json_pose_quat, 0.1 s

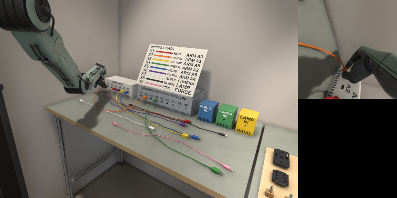R 292 801 62, 52 50 -69, -67 74 3, 3, tips 21 40 148, 21 72 151, 8 54 76, -14 52 68. Base. Camera 278 -614 493, 24 90 -36, 97 -24 4
{"arm": {"position": [0.292, 0.801, 0.062], "rotation": [0.362, -0.323, 0.861, 0.154], "gripper": 0.003, "thumb": [0.021, 0.040, 0.148], "index": [0.021, 0.072, 0.151], "middle": [0.008, 0.054, 0.076], "ring": [-0.014, 0.052, 0.068]}, "base": [0.000, 0.000, 0.000]}

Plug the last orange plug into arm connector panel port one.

{"arm": {"position": [0.295, 0.803, 0.060], "rotation": [0.374, -0.313, 0.858, 0.161], "gripper": 0.000, "thumb": [0.023, 0.048, 0.146], "index": [0.022, 0.064, 0.148], "ring": [-0.014, 0.051, 0.068]}}
